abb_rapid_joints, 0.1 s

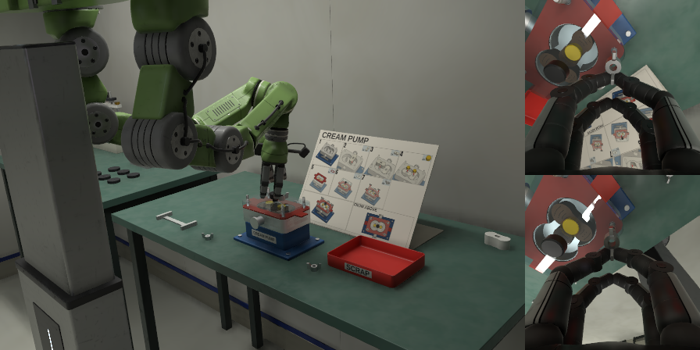R joints -17 -26 85 48 131 145 -86, 426 -53 1028, -13 12 -99, -67 -74 0, 0, tips 18 -7 146, 18 7 146, -18 6 146, -18 -5 146. L joints -16 1 53 57 138 130 15, 555 45 1028, 12 -12 -99, 71 71 0, 0, tips 19 7 146, 18 -8 146, -18 -6 147, -18 5 147. Torso joints 844. Base. Camera -457 -998 1465, 65 71 -29, 72 -69 -7
T_ROB_R: MoveAbsJ [-17.1,-25.7,84.6,47.7,131.4,145.0,-85.7], vmax, fine, tool0;
T_ROB_R: g_MoveTo 0.0;
T_ROB_R: Set_thumb [18.2,-7.2,145.9];
T_ROB_R: Set_index [18.4,7.1,146.0];
T_ROB_R: Set_middle [-18.4,5.8,145.6];
T_ROB_R: Set_ring [-18.4,-4.5,145.6];
T_ROB_L: MoveAbsJ [-15.5,1.3,53.3,57.5,137.9,129.8,15.0], vmax, fine, tool0;
T_ROB_L: g_MoveTo 0.0;
T_ROB_L: Set_thumb [18.7,7.3,146.3];
T_ROB_L: Set_index [18.4,-8.3,146.3];
T_ROB_L: Set_middle [-18.4,-6.2,146.6];
T_ROB_L: Set_ring [-18.4,5.3,146.6];
Set_torso [844.5];
Set_base [0.0,0.0,0.0];

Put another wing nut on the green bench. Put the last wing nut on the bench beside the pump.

T_ROB_R: MoveAbsJ [-17.1,-27.3,84.9,49.1,131.4,145.0,-85.0], vmax, fine, tool0;
T_ROB_R: Set_thumb [18.2,6.9,138.7];
T_ROB_R: Set_index [18.4,-13.2,134.9];
T_ROB_R: Set_middle [-18.4,-13.3,134.5];
T_ROB_R: Set_ring [-18.4,14.8,134.6];
T_ROB_L: MoveAbsJ [-15.1,0.1,54.2,58.1,137.6,130.4,14.1], vmax, fine, tool0;
T_ROB_L: Set_thumb [18.7,1.1,143.4];
T_ROB_L: Set_index [18.4,0.5,142.4];
T_ROB_L: Set_middle [-18.4,3.9,141.4];
T_ROB_L: Set_ring [-18.4,-4.6,141.8];
Set_base [-0.1,0.1,0.0];
